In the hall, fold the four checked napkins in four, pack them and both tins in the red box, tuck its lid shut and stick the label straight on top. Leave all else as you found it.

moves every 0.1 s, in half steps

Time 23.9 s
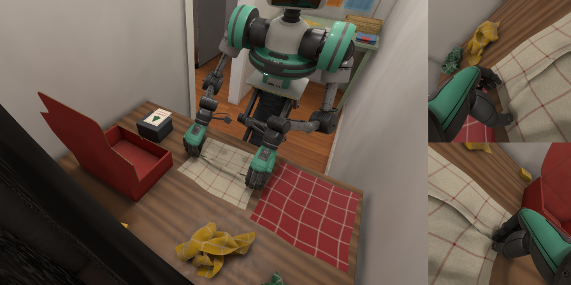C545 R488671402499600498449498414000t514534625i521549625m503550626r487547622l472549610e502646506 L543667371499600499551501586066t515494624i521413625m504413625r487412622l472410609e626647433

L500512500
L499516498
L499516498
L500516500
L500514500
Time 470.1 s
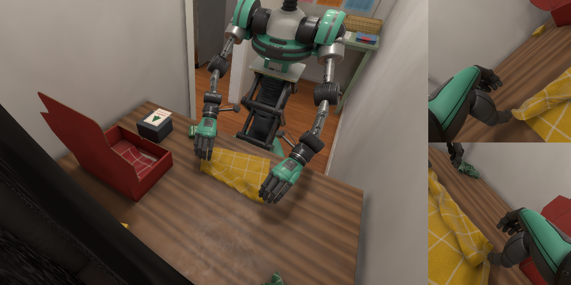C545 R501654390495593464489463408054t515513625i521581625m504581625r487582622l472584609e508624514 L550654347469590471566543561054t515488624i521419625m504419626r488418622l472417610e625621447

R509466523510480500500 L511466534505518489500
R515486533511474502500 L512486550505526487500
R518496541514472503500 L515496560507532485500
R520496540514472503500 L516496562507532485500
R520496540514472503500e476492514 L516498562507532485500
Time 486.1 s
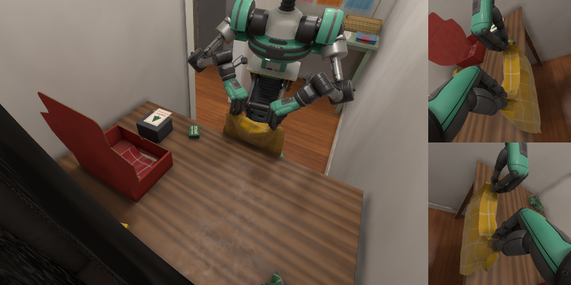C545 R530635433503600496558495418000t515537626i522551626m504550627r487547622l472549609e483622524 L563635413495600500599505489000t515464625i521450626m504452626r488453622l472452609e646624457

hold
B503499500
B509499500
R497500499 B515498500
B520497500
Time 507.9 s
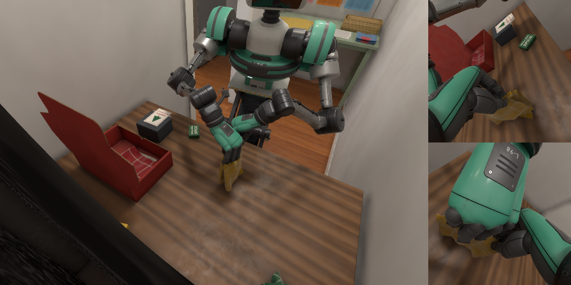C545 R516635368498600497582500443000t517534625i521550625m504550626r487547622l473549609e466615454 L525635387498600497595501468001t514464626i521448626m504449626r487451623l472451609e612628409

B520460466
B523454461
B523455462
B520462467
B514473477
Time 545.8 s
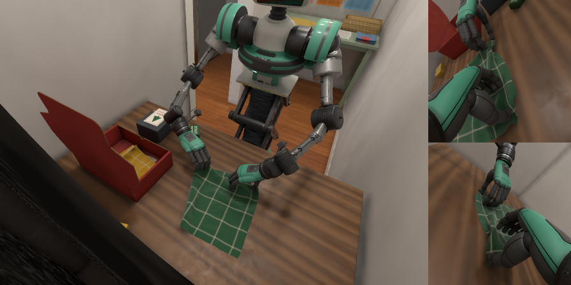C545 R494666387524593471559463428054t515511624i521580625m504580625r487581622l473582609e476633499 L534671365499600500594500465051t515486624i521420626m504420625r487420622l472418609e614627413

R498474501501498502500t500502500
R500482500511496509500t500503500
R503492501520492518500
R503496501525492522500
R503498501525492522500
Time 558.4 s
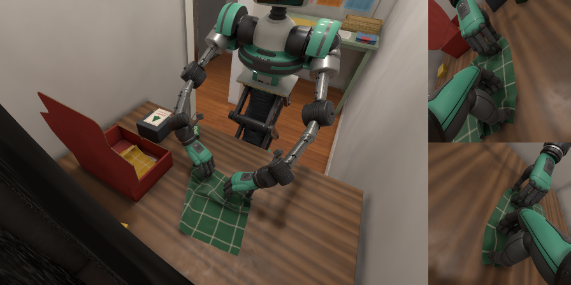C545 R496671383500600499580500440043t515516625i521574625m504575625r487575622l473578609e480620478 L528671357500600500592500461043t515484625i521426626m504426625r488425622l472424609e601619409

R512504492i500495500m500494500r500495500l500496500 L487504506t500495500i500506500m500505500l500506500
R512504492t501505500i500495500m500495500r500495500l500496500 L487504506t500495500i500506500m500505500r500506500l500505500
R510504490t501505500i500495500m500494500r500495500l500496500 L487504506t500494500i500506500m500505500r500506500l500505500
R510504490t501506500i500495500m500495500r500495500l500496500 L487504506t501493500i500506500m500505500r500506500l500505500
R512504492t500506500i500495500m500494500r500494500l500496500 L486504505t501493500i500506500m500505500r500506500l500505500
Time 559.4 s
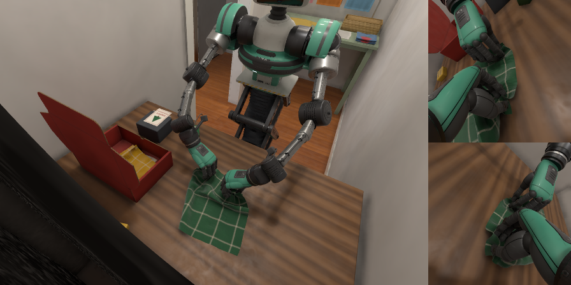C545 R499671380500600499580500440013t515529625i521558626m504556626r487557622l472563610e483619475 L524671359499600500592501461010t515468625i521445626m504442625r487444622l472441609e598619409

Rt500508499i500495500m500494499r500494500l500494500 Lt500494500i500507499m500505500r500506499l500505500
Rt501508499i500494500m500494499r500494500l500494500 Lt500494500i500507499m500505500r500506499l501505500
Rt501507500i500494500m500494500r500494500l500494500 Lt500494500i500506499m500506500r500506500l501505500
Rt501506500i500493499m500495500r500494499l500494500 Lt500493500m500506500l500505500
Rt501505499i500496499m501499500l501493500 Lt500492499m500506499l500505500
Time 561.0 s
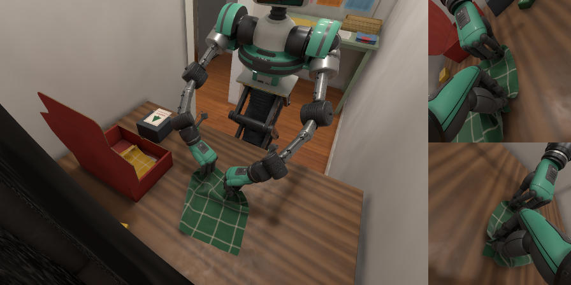C545 R500667381500600499580499440000t514535626i522550625m504550627r487547621l473549610e482619476 L524668360499600500592501461000t515462626i521450626m504450625r487453622l472451609e600620409

R501476504 L507476507
R503470508 L511470512
R504468509 L510468515
R503468508 L510468515
R501468509 L512468514
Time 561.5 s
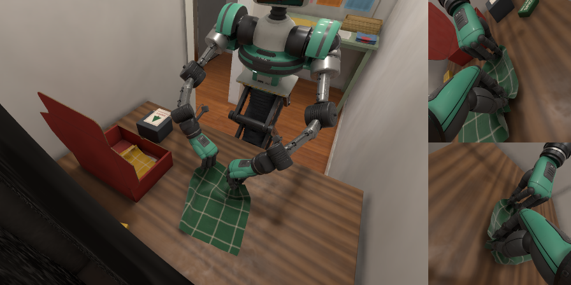C545 R500660382500600499580499440000t514535626i522550625m504550627r487547621l473549610e479618477 L526660362499600500592500461000t515462626i521450626m504450625r487453622l472451609e605621409

R503472508 L510472510
R501484504 L505484507
hold
hold
L500500500
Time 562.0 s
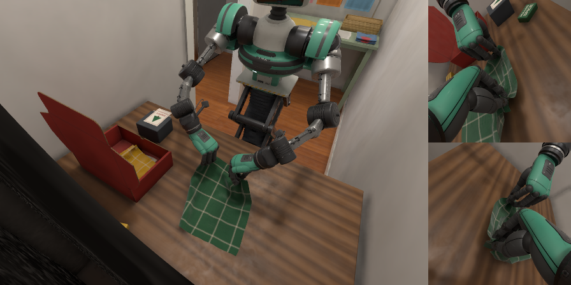C545 R500657383500600499580499440000t514535626i522550625m504550627r487547621l473549610e478618478 L528656364499600500592501461000t515462626i521450626m504450625r487453622l472451609e607621409

hold
hold
R503498501
hold
R501498502
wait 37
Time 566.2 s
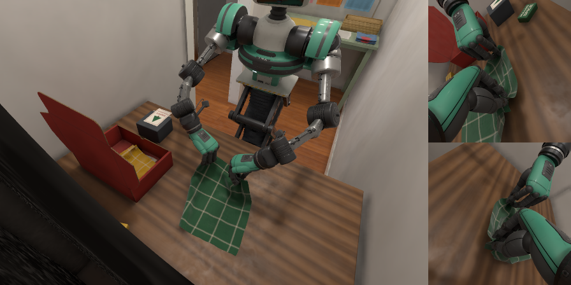C545 R501656383500600499580499440000t514535626i522550625m504550627r487547621l473549610e478618478 L528657364499600500592501461000t515462626i521450626m504450625r487453622l472451609e607621409

R501494502 L502494503500498500500
R508470512499506498500 L513470513501492502500e528502498
R513444523498512497500 L524444525502488503500
R518430529497516495500 L530428530502486506500
R519428531497516495500e473498528 L531428532502484506500
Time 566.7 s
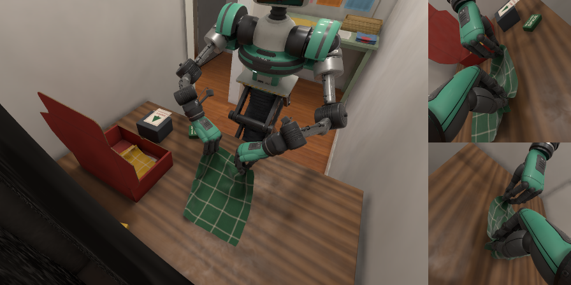C545 R504645388503600497574496433000t514535626i522550625m504550627r487547621l473549610e474619482 L532645369496600500595504470000t515462626i521450626m504450625r487453622l472451609e615622409

R518430529497516495500e474494525 L530428530502484506500
R516430528497516495500 L530432530503484505500
R520442532497516495500 L530442533503484505500
R526452538497518495500 L529452538503484505500
R528458541498518497500 L529458543502484503500
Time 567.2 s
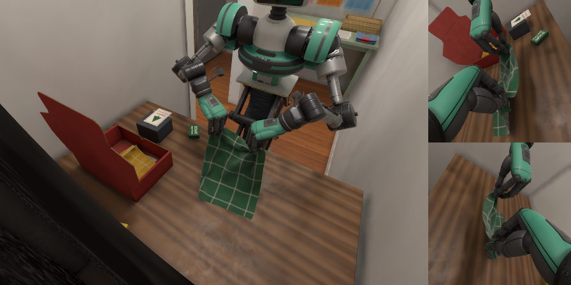C545 R509629396506600493563491423000t514535626i522550625m504550627r487547621l473549610e469618489 L540629378491600501598509485000t515462626i521449626m504450625r487453622l472451609e626624412

R527458542496518498500 L531458542501484504500
R527458542496518498500 L532458539501484504500
R527460542498518497500 L529460538501484504500
R528460541498518497500 L529460538501484504500
R524462539496518498500 L528462537502486503500
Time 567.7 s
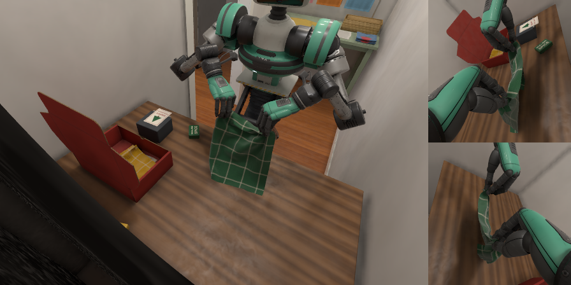C545 R516618407506599488548487414000t514535626i522550625m504550627r487547621l473549610e466619495 L548619388487599499599513500000t515462626i521449626m504450626r487453622l472451609e636625415

R517474525 L517476525502492503500
R507490510500504500500 L507492510
hold
R499500498502500499500 L499500498
hold
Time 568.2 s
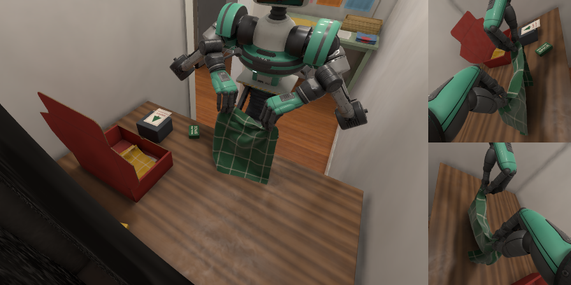C545 R517616409506599488545486412000t514535626i522550625m504550627r487547621l473549610e465619495 L549617390486599500599514502000t515462626i521449626m504450626r487453622l472451609e639625416

hold
R500500500
hold
hold
hold
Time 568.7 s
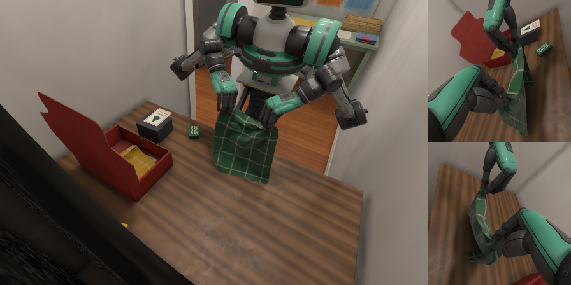C545 R517616409506599488545486412000t514535626i522550625m504550627r487547621l473549610e465619495 L549617390486599500599514502000t515462626i521449626m504450626r487453622l472451609e638625416

R500500500
hold
hold
hold
B495500500
B483500500
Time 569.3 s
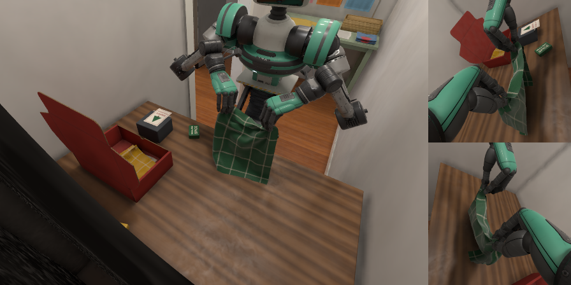C545 R518617410507599488545486412000t514535626i522550625m504550627r487547621l473549610e466619496 L550617391486599500599514502000t515462626i521449626m504450626r487453622l472451609e639625417

B468500499
B455501499
B446501499
R505496507498500501500 B442500498
B442500498
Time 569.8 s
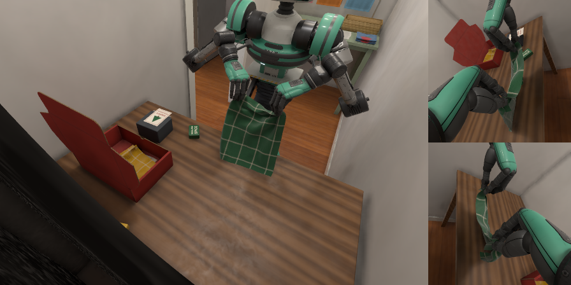C545 R531616433506599487545486412000t514535626i522550625m504550627r487547621l473549610e478619516 L563616414485599500599515502000t515462626i521449626m504450626r487453622l472451609e651625437

B447501499
B456501499
B468500499
B483500500
hold
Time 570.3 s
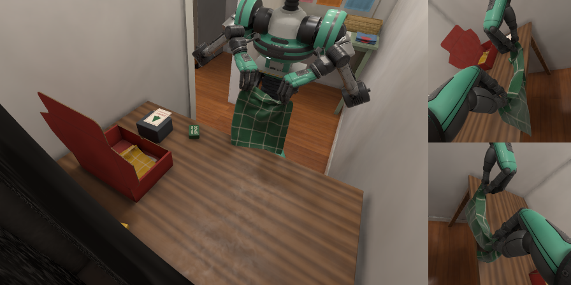C545 R540616449506599487545486412000t514535626i522550625m504550627r487547621l473549610e488619534 L572616430485599499599515501000t515462626i521449626m504450626r487453622l472451609e661625454

hold
hold
hold
hold
hold
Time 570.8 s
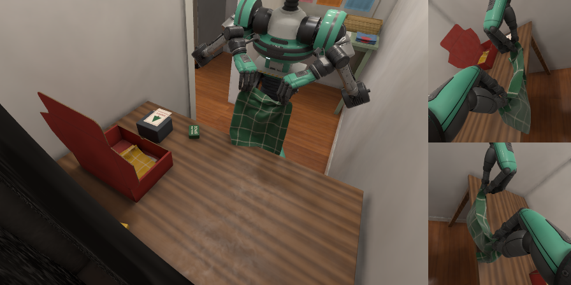C545 R540616448506599487545486412000t514535626i522550625m504550627r487547621l473549610e488619534 L572616429486599500599514501000t515462626i521449626m504450626r487453622l472451609e661625454

hold
hold
hold
hold
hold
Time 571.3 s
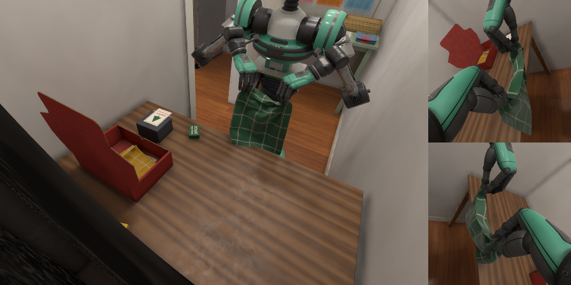C545 R540617448506599488545486412000t514535626i522550625m504550627r487547621l473549610e488619534 L571617428486599500599514501000t515462626i521449626m504450626r487453622l472451609e661625454

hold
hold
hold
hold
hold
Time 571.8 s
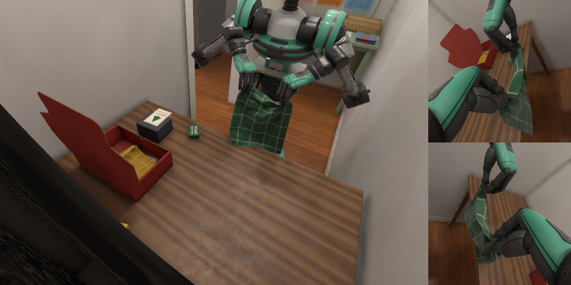C545 R540617448506599488545486412000t514535626i522550625m504550627r487547621l473549610e488619534 L571617428486599500599514501000t515462626i521449626m504450626r487453622l472451609e661625454

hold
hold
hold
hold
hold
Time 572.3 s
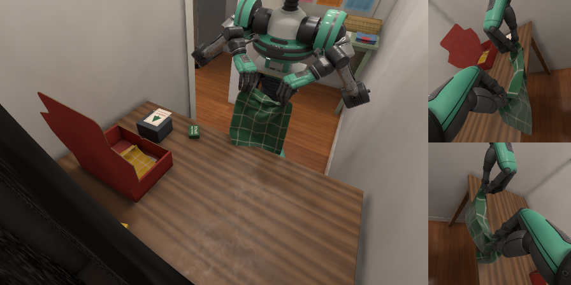C545 R540617448506599488545486412000t514535626i522550625m504550627r487547621l473549610e488619534 L571617428486599500599514501000t515462626i521449626m504450626r487453622l472451609e661625454

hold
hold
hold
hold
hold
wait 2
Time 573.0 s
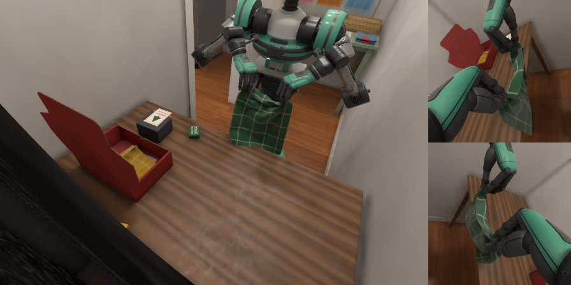C545 R540617448506599488545486412000t514535626i522550625m504550627r487547621l473549610e488619534 L571617428486599500599514501000t515462626i521449626m504450626r487453622l472451609e661625454

R497518495500498500500 L498518497500502500500
R494536492501494502500 L496534491499504498500
R490544490501492502500 L494544487501506497500
R490542490500492500500 L494542487501506497500
R490542490502494499500 L495542489499504498500
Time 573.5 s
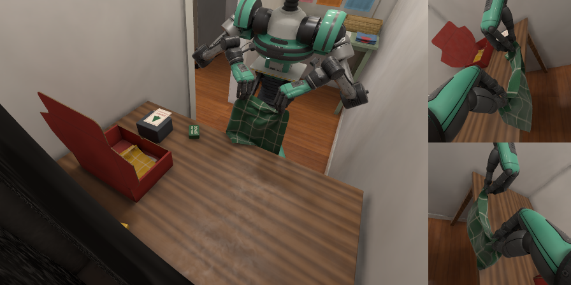C545 R538626445506599489550487414000t514535626i522550625m504550627r487547621l473549610e489622536 L570626426487599501599513497000t515462626i521449626m504450626r487453622l472451609e661627455

R492540488503494501500 L495540486499504498500
R488530479501494502500 L491532480499506498500
R482522471501494502500 L482520471499506498500
R478516464501494502500 L478514464500506500500
R478514464500494500500 L478514464500506500500
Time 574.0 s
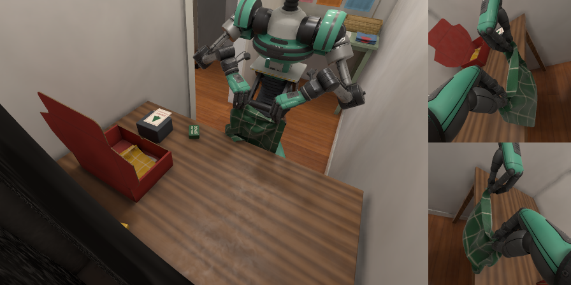C545 R534633438506599491555489417000t514535626i522550625m504550627r487547621l473549610e490622534 L566633419489599501599512492000t515462626i521449626m504450626r487453622l472451609e657627454

R479514466500494500500 L479516466499506498500
R481512469501494502500 L481514469499506498500
R488506479 L488506479
hold
R500500500
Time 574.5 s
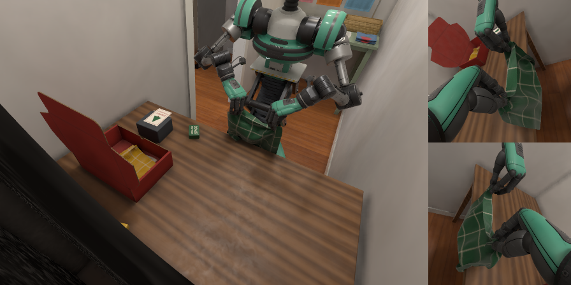C545 R530635433506599492557490419000t514535626i522550625m504550627r487547621l473549610e492621530 L563635413490599501599511489000t515462626i521449626m504450626r487453622l472451609e652626451

hold
hold
hold
hold
B501500500
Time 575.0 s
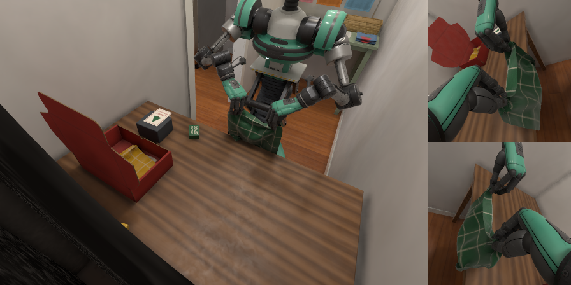C545 R530635433506599492557490419000t514535626i522550625m504550627r487547621l473549610e492621530 L563635413489599501599511489000t515462626i521449626m504450626r487453622l472451609e652626452

B505500500
L500500500 B511500500
B517500501
B523501501
B527501500
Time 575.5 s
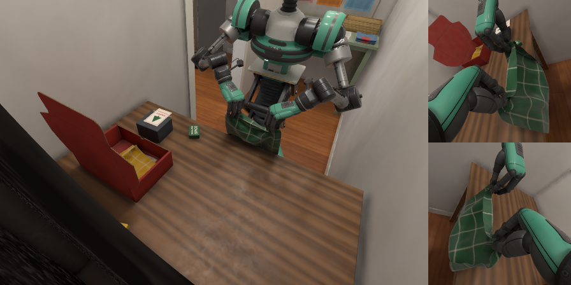C545 R526635426506599491557490419000t514535626i522550625m504550627r487547621l473549610e488621524 L559635406489599501599511489000t515462626i521449626m504450626r487453622l472451609e649626446

B531501500
B534500501
B537501501
B539501501
B541501501
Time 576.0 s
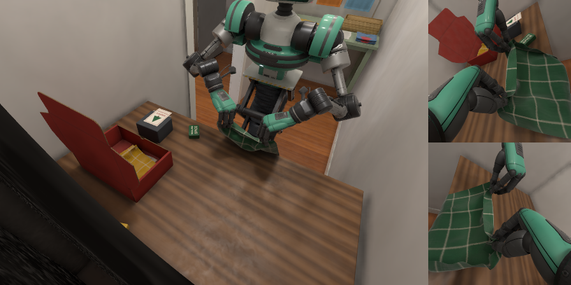C545 R517635409506599491558490419000t514535626i522550625m504550627r487547621l473549610e480621508 L550635390489599501599511489000t515462626i521449626m504450626r487453622l472451609e640626430

B541501501
B540501501
B538501501
B536500501
B533500501
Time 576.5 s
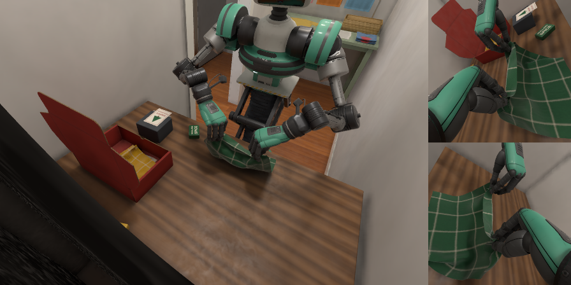C545 R508635391506599492558490419000t514535626i522550625m504550627r487547621l473549610e469621490 L541635372489599501599511490000t515462626i521449626m504450626r487453622l472451609e630626412

B529501501
B525501500
B520500500
B514500501
B508501501
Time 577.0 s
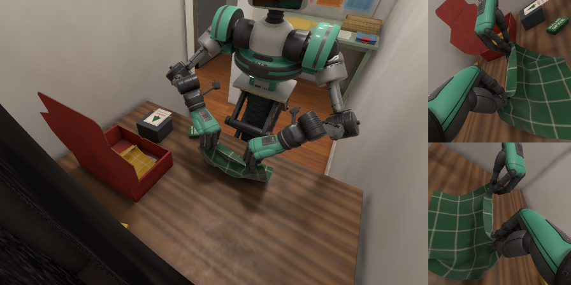C545 R503636381506599492558490419000t514535626i522550625m504550627r487547621l473549610e463621479 L536636362490599501599511490000t515462626i521449626m504450626r487453622l472451609e625626402

hold
hold
hold
hold
hold
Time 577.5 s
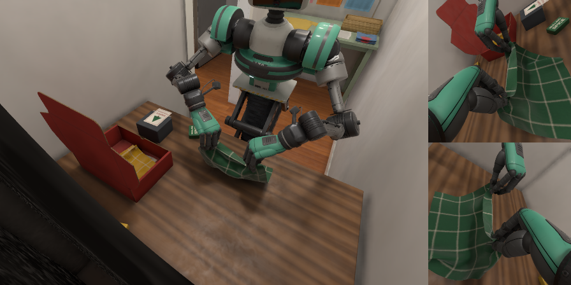C545 R503635381506599492558490419000t514535626i522550625m504550627r487547621l473549610e463621478 L536635362489599501599511490000t515462626i521449626m504450626r487453622l472451609e624626401

hold
hold
hold
hold
hold
R489510488 L488510486
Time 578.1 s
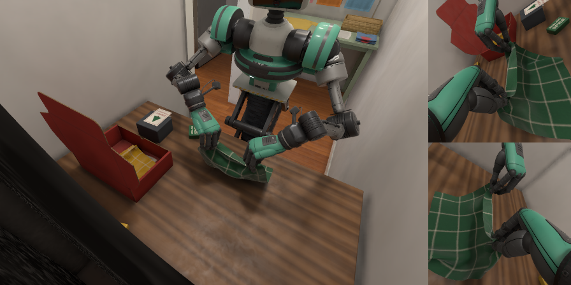C545 R503635381506599492558490419000t514535626i522550625m504550627r487547621l473549610e463621478 L536635362489599501599511490000t515462626i521449626m504450626r487453622l472451609e624626401

R479522473501498502500 L479522473501502497500
R475528466 L475528466499504496500
R475528466503498501500 L473528468
R476526468504500502500 L473526468499502498500
R476524468502500503500 L474526469499502498500
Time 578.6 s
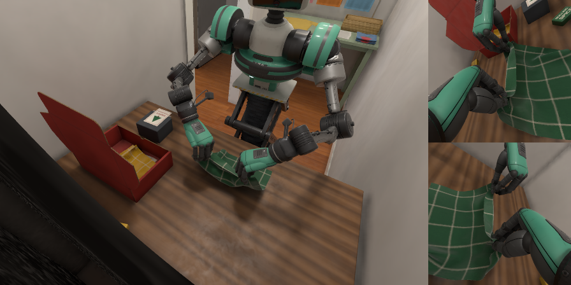C545 R497642373505600494559492420000t514535626i522550625m504550627r487547621l473549610e466620473 L529642354492600501599508488000t515462626i521449626m504450626r487453622l472451609e616625398

R476524468 L476526468498502497500
R474528469501498502500 L475526466499502496500
R474526469 L475526466
R475524471502498503500 L477524470499502498500
R486516480 L485514481
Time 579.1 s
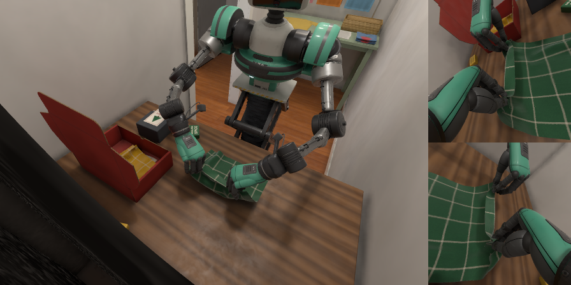C545 R490649365504600496561495421000t514535626i522550625m504550627r487547621l473549610e469617467 L523649346495600502599506486000t515462626i521449626m504450626r487453622l472451609e606621396

L494504495
hold
hold
hold
hold
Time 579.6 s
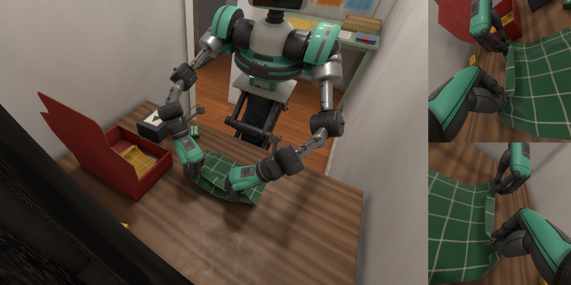C545 R490650364503600496561495421000t514535626i522550625m504550627r487547621l473549610e470616466 L522650345495600501599505485000t515462626i521449626m504450626r487453622l472451609e605621395

hold
L499498498
hold
hold
hold
R501498502 L502498503
